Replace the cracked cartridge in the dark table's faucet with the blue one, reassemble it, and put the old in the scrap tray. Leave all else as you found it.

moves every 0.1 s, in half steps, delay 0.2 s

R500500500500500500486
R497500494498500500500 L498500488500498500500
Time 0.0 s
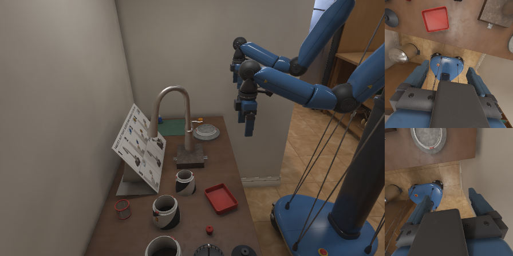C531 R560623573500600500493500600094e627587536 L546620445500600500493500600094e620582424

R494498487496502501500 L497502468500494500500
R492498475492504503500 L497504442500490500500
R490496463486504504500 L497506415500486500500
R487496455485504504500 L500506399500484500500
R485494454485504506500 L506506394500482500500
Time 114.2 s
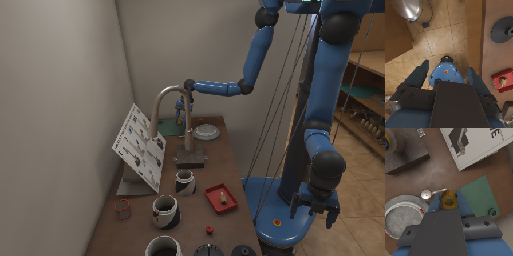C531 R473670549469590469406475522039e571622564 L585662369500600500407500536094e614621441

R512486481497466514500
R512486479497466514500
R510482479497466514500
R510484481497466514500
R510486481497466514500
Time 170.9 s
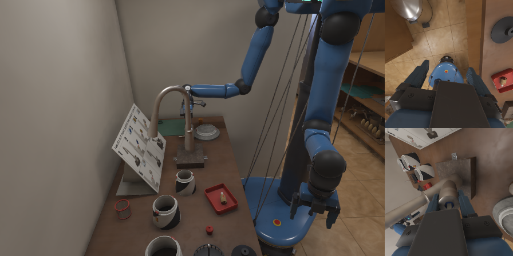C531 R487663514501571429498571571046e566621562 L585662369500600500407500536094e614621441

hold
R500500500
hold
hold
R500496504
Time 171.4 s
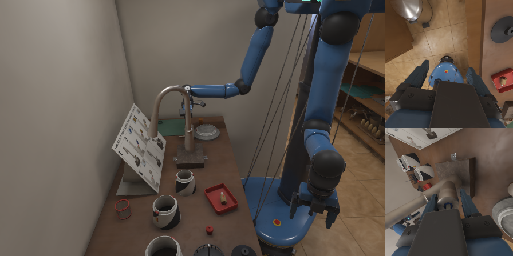C531 R487663515502571429499571571055e566621562 L585662369500600500407500536094e614621441

R499492508
R499484514
R500478520
R500474524
R500472526
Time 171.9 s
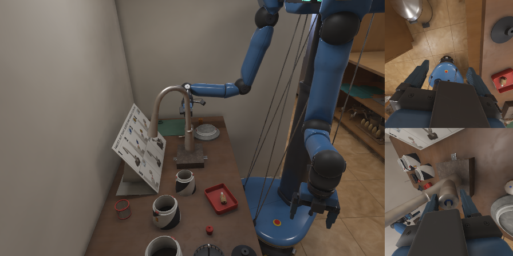C531 R487660518501571429498571571055e566621562 L585662369500600500407500536094e614621441

R498474524
R498476520
R501480518
R501484516
R501490508
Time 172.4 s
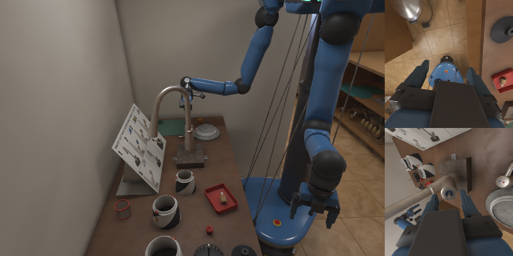C531 R487653524501571429498571571055e565620564 L585662369500600500407500536094e614621441

hold
hold
R500500500
R500500502500500500471
R500500506502494504500
R499502510503488508500
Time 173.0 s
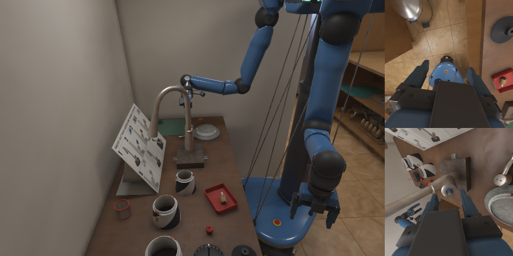C531 R487652525501571429498571571055e565620564 L585662369500600500407500536094e614621441

R497504514505482514500
R495504518508476519500
R494504520508472521500
R494506522508470523500
R494506524508470523500
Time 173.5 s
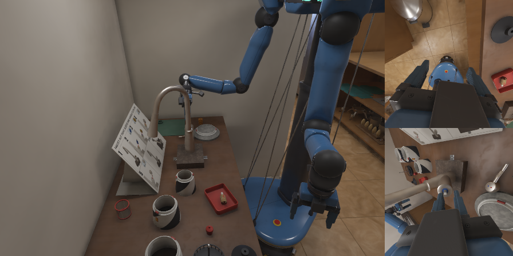C531 R486653529504575434475565572026e562620565 L585662369500600500407500536094e614621441

R496504524508472523500
R496502524508472523500
R496504524510470523500
R496502524510472523500
R496502522508472521500
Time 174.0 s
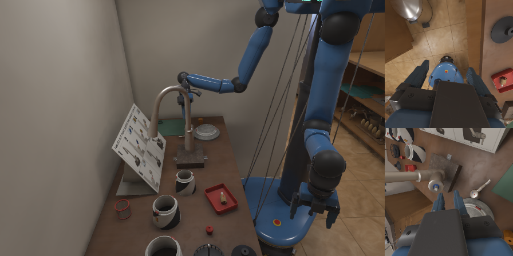C531 R484655536505581441442550564026e560619565 L585662369500600500407500536094e614621441

R496504522508470521500
R496504524508470523500
R496506522508472521500
R495510518508470519500
R493512511509468517500
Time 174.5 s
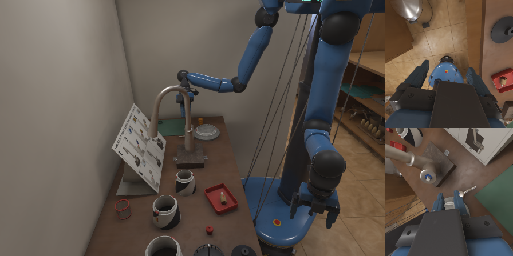C531 R483656542502586449418531548026e560619566 L585662369500600500407500536094e614621441

R493516507511466513500
R494518505511466513500
R495518508509466513500
R495518508509466511500
R495516508511466511500
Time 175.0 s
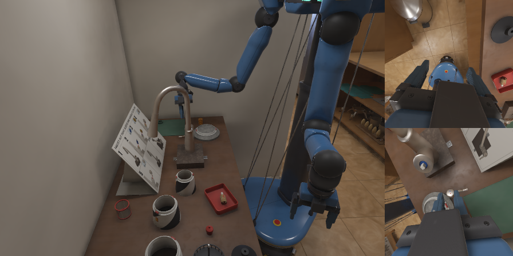C531 R481660544505591458403515520026e557618565 L585662369500600500407500536094e614621441

R496516506511468513500
R496518506509468513500
R495520508509466513500
R495518508511466513500
R496518506511466511500
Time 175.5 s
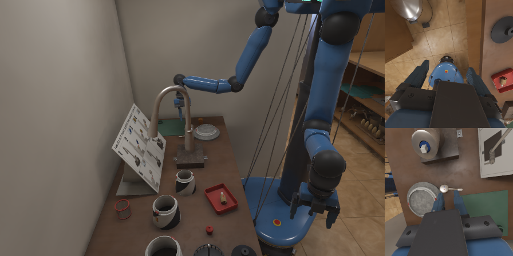C531 R480666546507595469401503489026e556617564 L585662369500600500407500536094e614621441

R494518505511466511500
R493516507509466513500
R496516506509466513500
R496516506511466513500
R494516505511466511500
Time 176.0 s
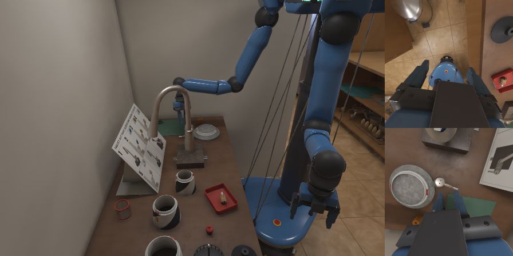C531 R478670548504598480410495457026e556617562 L585662369500600500407500536094e614621441

R494518503509466509500
R496518500507466507500
R496520496506464504500
R497520494506464504500
R497520494508464505500
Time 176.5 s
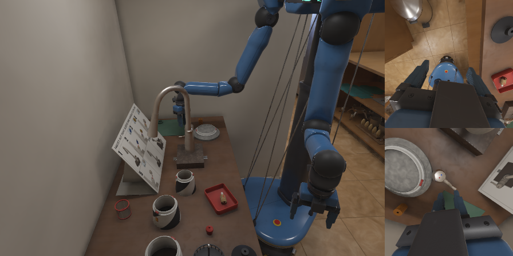C531 R477676548502599489430493429026e556617561 L585662369500600500407500536094e614621441

R499522494508464503500
R498520496506464502500
R498520496506464502500
R498520496506464502500
R500518496506466502500
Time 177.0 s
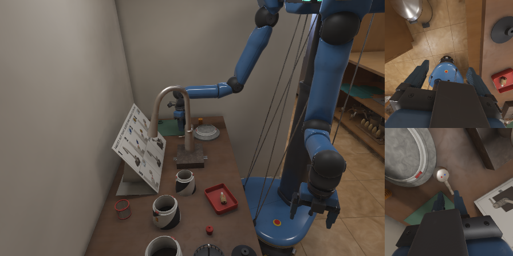C531 R476682547502600496460497409026e554617559 L585662369500600500407500536094e614621441

R500514496506472502500
R500510496504482502500
R500504498502492502500
R500500500500498500500
hold
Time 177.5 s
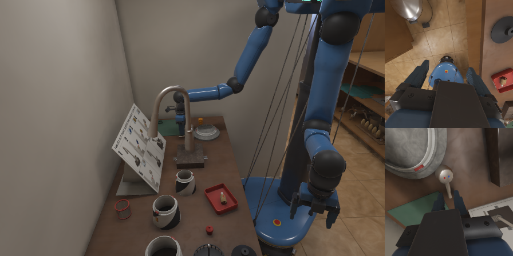C531 R476685546500600500481500402026e554617558 L585662369500600500407500536094e614621441

hold
R502508500
R502516500
R502522500
R500524500
